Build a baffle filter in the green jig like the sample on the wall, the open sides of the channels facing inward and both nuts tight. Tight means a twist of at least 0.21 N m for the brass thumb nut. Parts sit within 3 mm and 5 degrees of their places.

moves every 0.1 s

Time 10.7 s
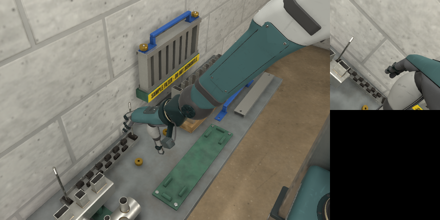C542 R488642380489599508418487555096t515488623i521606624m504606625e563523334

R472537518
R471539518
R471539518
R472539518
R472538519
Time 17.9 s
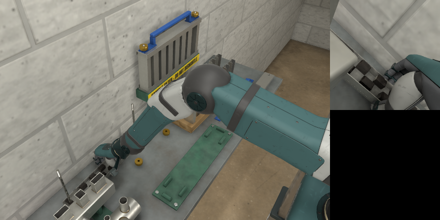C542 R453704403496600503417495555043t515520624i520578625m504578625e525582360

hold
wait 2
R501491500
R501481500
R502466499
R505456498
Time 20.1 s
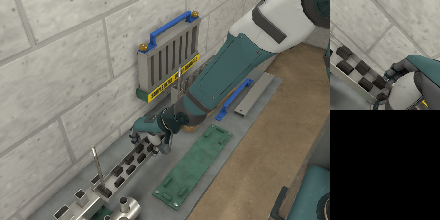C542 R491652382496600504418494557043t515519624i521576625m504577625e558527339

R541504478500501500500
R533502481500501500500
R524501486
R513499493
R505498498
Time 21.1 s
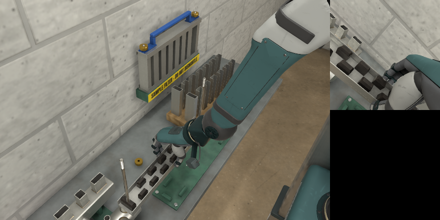C542 R508655376496600504420495560043t515519624i521576625m504577625e564524337

B465500505
B452499509
B444499509
B439498508
B439498507
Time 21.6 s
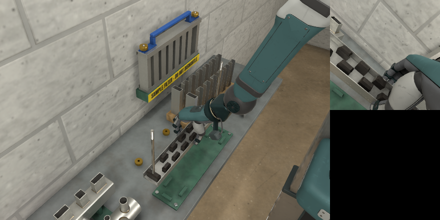C542 R522655395496600504420495559043t515519624i521576625m504577625e579524357

B442498505
B450498503
B461498503
B476498501
B490498499
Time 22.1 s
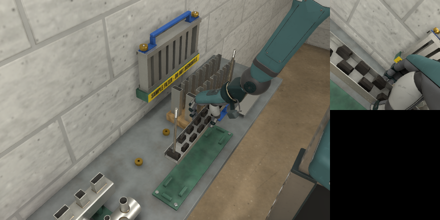C542 R535655413496600503419495558043t515519624i521576625m504577625e592524375

hold
hold
hold
hold
hold
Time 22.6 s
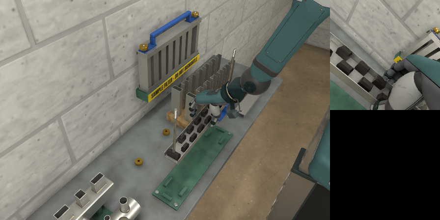C542 R535655413496600503419495558043t515519624i521576625m504577625e592524376

hold
R500507499 B500500500
R500519499
R500532499499500500500
R499540499499501500500
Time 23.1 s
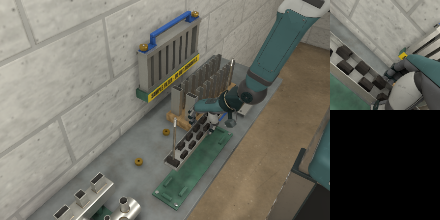C542 R535666413496600503419495559043t515519624i521576625m504577625e586529381

R499547498499501500500
R499549498499500500500
R499547498499500500500
R499543498
R500533498
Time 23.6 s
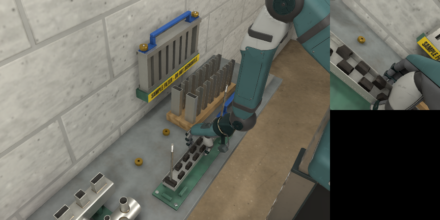C542 R534689412497600501420497559043t515519624i521576625m504577625e567550393

R501523499
R501510500
hold
hold
hold
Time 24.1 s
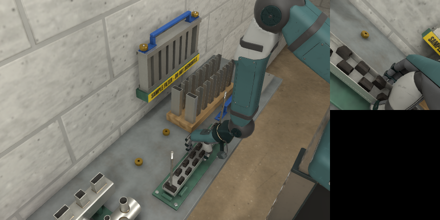C542 R534697412496600501420496559043t515519624i521576625m504577625e564557396

hold
hold
R500496499499500500500
R500496499499501500500
R500497499
R500500499
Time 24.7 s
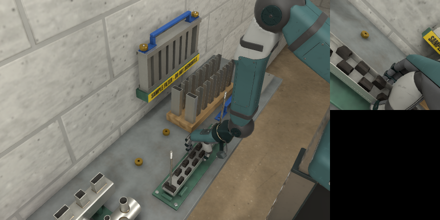C542 R534697412497600500420497560043t515519624i521576625m504577625e564557396

R500502499
R500502500
R501501500t505540486i499474493
R501501500
R501502500
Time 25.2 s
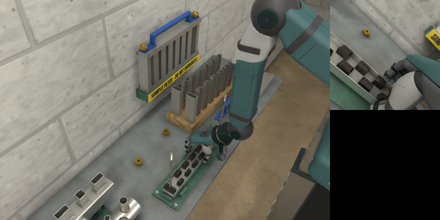C542 R534699412497600500420497560043t515519624i521576625m504577625e562560397

R500502500
R500502500
R501501499
R501503499
R501505499
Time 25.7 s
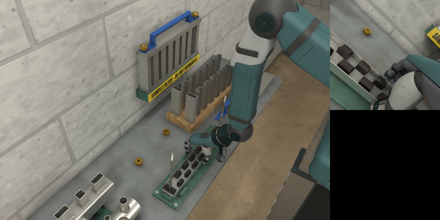C542 R534701412496600500420497560043t514519624i520576625m504577625e562561397

R501505499
R500502500
R500497500
hold
hold
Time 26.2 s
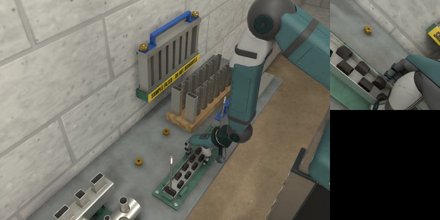C542 R534702412497600500420497560043t514519624i521576625m504577625e561562397

hold
hold
hold
R500496500
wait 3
R500500500t504531491i500480495m501489497
Rt501511498i500493499m500496499
Rt500499500i500501500m500501500
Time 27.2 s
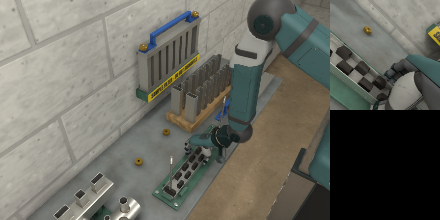C542 R534702412496600500420497560044t515518624i521576625m504577625e561562398

Rt500497500i500503500m500503500
Rt500496500i500505500m500505500
Rt501490499i500510500m500510500
Rt501493500i500506500m500505500
Rt500497500i500501500m500501500
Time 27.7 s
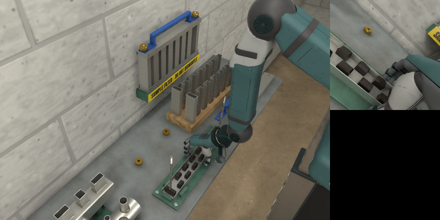C542 R534702412496600500420497560062t515509624i521585625m504586625e561562397

Rt500501500m500498500
Rt500502500
Rm500499500
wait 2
R500492499
R500484499
R501479500
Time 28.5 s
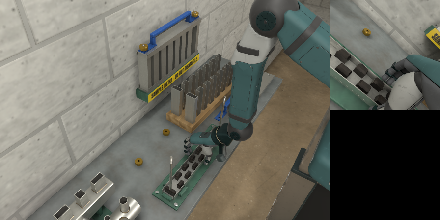C542 R534699412496600500420497560059t515510624i521583625m504584625e562559396

R501480500
R500488500
hold
hold
R494492505t500506500i500494500m500494500
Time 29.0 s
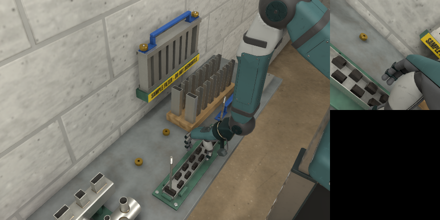C542 R534694412496600500420497560059t515510624i521583625m504584625e565554395

R488483511t500512500i500488500m500488500
R482474517t500512500i500488500m500488500
R477469522501501501500t500511500i500488500m500487500
R474464526t500510500i500488500m500488500
R473462527t500510500i500494500m500494500
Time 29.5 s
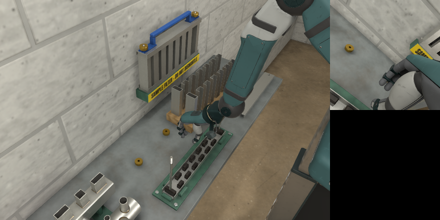C542 R524681421496600501421496561026t515525624i521566626m504566626e571545391

R473461528501500500500t500503500i500495500m500496500
R474461528502501501500t500504500
R474462529t500505499i500494499m500496499
R475463528t500503500i500499500m500499500
R478467525
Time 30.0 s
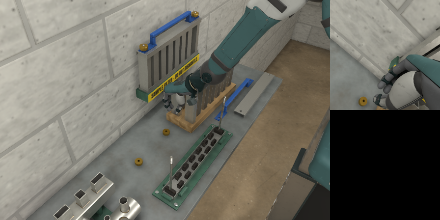C542 R510661436495600503421494562012t515533624i521559625m504560625e578537389

R482473521501500501500t500499500m500501500
R487484515501500501500
R492495510
R496508505
R499515502
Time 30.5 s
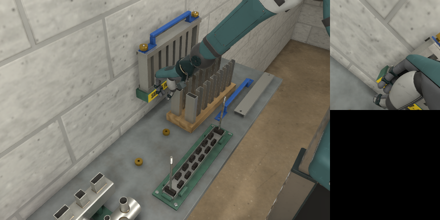C542 R504654443495600504422493562014t515532624i521561626m504561625e578538389

R500512500
hold
hold
hold
B499500501
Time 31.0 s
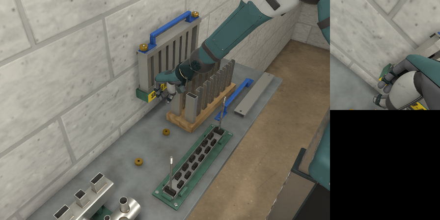C542 R504657443495600504422493562014t515532624i521561626m504561625e576539390

B491500511
B477499529
R501500501 B463499545
B458498550
B462498546
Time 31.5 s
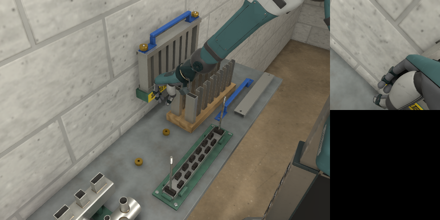C542 R503657439494600504415493553014t515532624i521561626m504561625e581540395

B473499533
B487500510
R500500499 B487500487
B476501467
R502500504 B463502451
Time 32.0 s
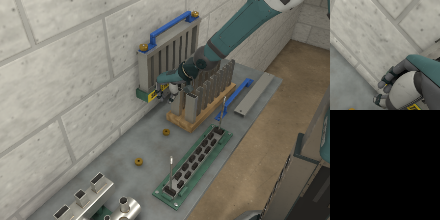C542 R507658446495600504414493551014t515532624i521561626m504561625e586540404

B458502445
B462502451
R498499497500500500500 B473501465
R498500497
R498500497
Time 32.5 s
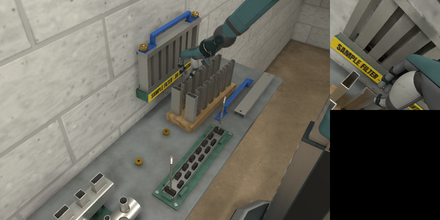C542 R527657480495600504423493563014t515532624i521561626m504561625e597540426

hold
hold
R502500502
hold
hold
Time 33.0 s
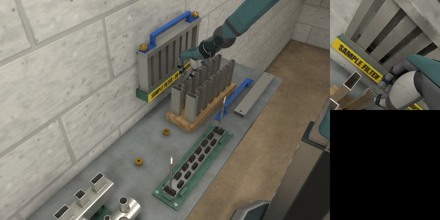C542 R526657479495600504423493563014t515532624i521561626m504561625e597540426

hold
hold
hold
R499501500
R496506501
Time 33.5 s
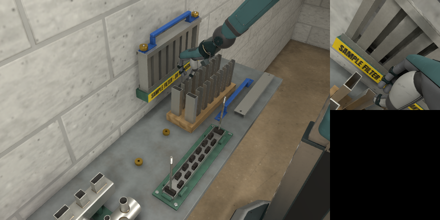C542 R526658479495600504423493563014t515532624i521561626m504561625e597540426

R493512503500499500500
R493517503
R495520501
R498520500
R500518500
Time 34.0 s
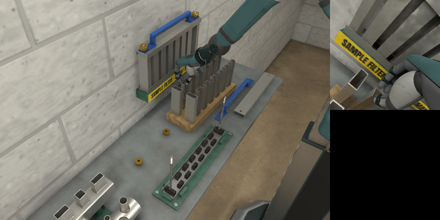C542 R523666480495600504422494562014t515532624i521561626m504561625e592546429

R501511500
R500504500
hold
hold
Rt500504500i500494500m500495500
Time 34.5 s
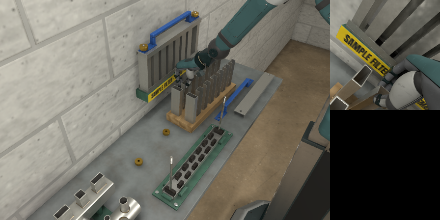C542 R523669480495600504422493562014t515532624i521561626m504561625e591548430

hold
Rt500504500i500493499m500495500
Rt500504500i500494499m500495500
Rt500504500m500495500
Rt500504500i500497500m500495500
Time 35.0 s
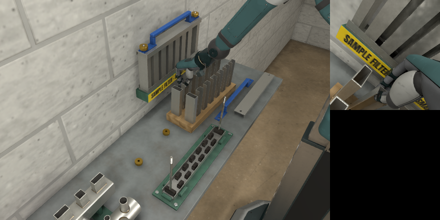C542 R523669480495600504422493562000t515538624i521552625m504553626e591548430

Rt500504499i500497499m500499499
Rt501513495i499491496m500497497
Rt502522490i499485493m501494496
Rt503523489i499484492m501493496
Rt502523489i497484492m501491496
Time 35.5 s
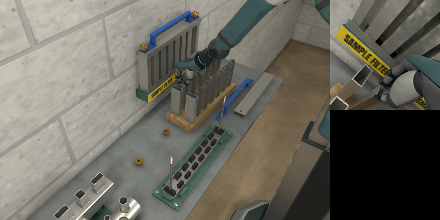C542 R523669480495600504422493562000t515540623i520551625m505552625e591548430

R500495500
R500488500t504523490
R501481500m500492496
R501477499
R502475498
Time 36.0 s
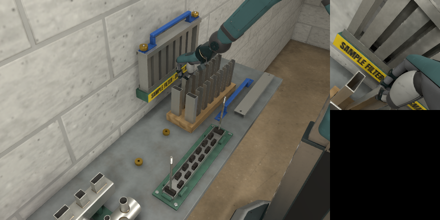C542 R523661480495600504422493562000t515540624i521551625m505552625e594544428

R504474497
R506474496
R506476496
R505484497
R502492499
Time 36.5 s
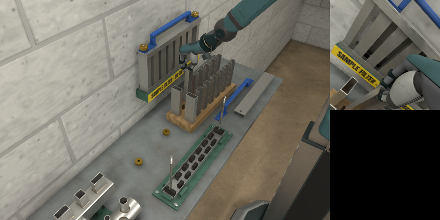C542 R526651478495600505422493562000t515540624i521551625m505552625e600536423

hold
hold
hold
R500491499
R500480499
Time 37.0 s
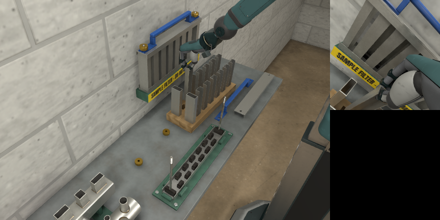C542 R526648478495600504422493562000t515540624i521551625m505552625e601535422

R500468500
R501460500t505523490
R503456499
R505456496500500500500
R511463492
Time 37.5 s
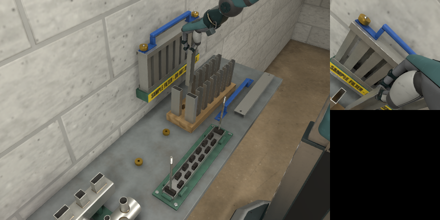C542 R527627477494600505422493562000t515540624i521551625m505552625e610527415

R518471487
R527480481
R533485476500500500500
R538489472501500500500
R540491471
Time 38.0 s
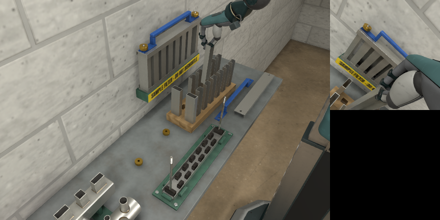C542 R543619466494600506422491562000t515540624i521551625m505552625e625518403

R539492472
R535493474500500499500
R529494479
R522496485
R512498492
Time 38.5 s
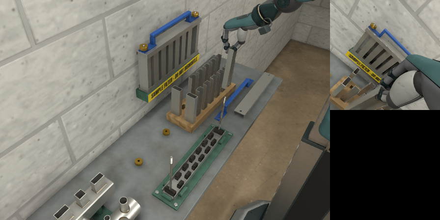C542 R558616455494600507422491562000t515540624i521551625m505552625e640515391

hold
hold
hold
B501500500
B510500500
